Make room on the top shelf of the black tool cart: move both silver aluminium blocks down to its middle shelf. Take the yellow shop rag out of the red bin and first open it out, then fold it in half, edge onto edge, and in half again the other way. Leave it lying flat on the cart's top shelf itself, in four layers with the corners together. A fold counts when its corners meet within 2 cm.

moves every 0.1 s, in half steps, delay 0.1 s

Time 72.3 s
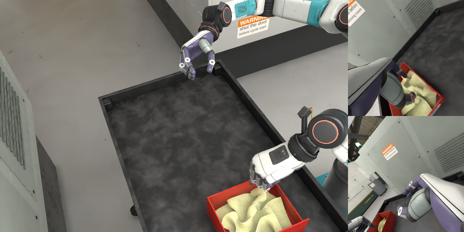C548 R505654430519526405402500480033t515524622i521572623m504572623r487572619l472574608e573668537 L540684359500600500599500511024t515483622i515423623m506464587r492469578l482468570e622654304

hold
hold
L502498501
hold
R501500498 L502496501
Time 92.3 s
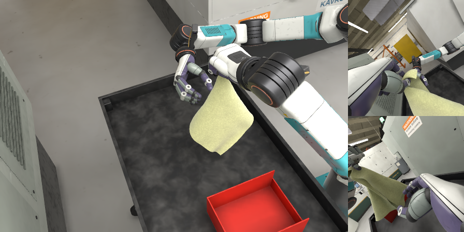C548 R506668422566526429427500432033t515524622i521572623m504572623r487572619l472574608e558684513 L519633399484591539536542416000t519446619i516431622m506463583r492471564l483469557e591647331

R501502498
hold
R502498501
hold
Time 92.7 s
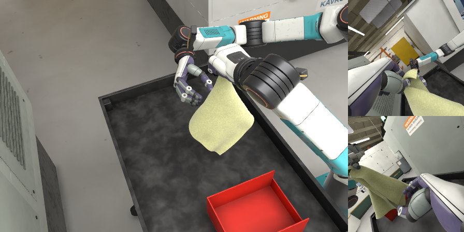C548 R507668422567526430428500431033t515524622i521572623m504572623r487572619l472574608e558684513 L519632398485591539533542416000t519446619i516431622m506463583r492471564l483469557e591647331

hold
hold
R500500500
L503498499
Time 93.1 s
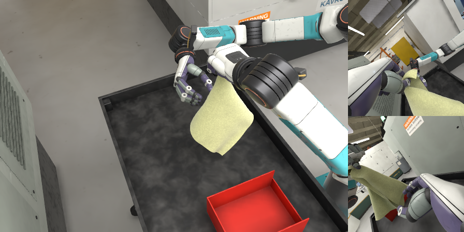C548 R506668422567526430428500431033t515524622i521572623m504572623r487572619l472574608e558684513 L519632399485591539533542415000t519446619i516431622m506463583r492471564l483469557e590647331

R501498498500498500500 L504498495
R503498499
L501500498
hold
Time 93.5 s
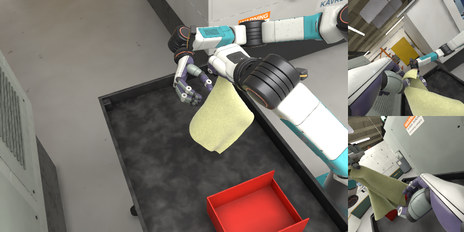C548 R506668422568526431428501430033t515524622i521572623m504572623r487572619l472574608e557684512 L519632398485591539533542416000t519446619i516431622m506463583r492471564l483469557e591647331

hold
hold
hold
hold
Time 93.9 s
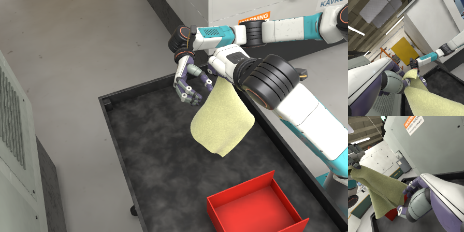C548 R506668422567526431428500430033t515524622i521572623m504572623r487572619l472574608e557684512 L519633398485591539533542416000t519446619i516431622m506463583r492471564l483469557e591647331

hold
hold
hold
hold
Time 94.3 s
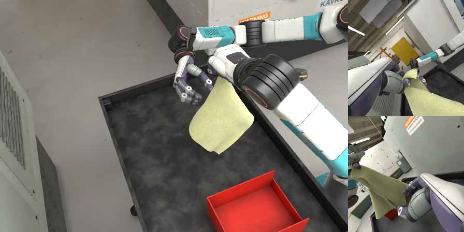C548 R506668422567526431428500430033t515524622i521572623m504572623r487572619l472574608e557684512 L519633398485591539533542416000t519446619i516431622m506463583r492471564l483469557e591647331

hold
hold
hold
hold
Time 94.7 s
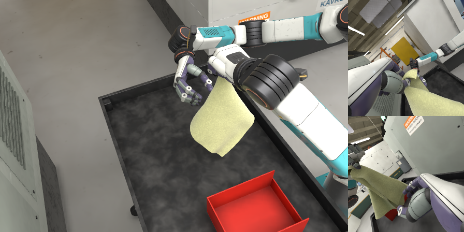C548 R506668422567526431428500430033t515524622i521572623m504572623r487572619l472574608e557684512 L519633398485591539533542416000t519446619i516431622m506463583r492471564l483469557e591647331

hold
hold
hold
hold
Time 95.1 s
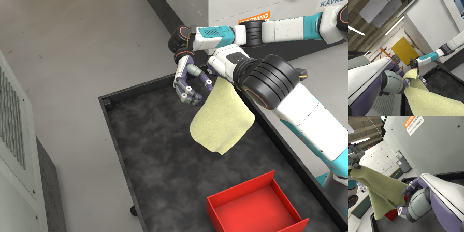C548 R506668422567526431428501430033t515524622i521572623m504572623r487572619l472574608e558684513 L519633398485591539533542416000t519446619i516431622m506463583r492471564l483469557e591647331

R502498501
L500500500
L501498498
L501498498
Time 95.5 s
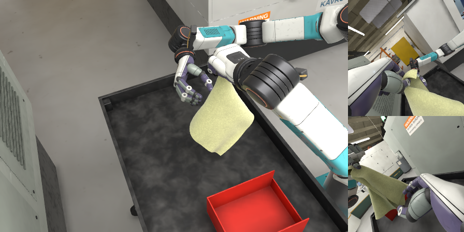C548 R506668422568526431428501430033t515524622i521572623m504572623r487572619l472574608e558684512 L519633398485591539533542416000t519446619i516431622m506463583r492471564l483469557e591647331

R500498500
hold
hold
L503498504
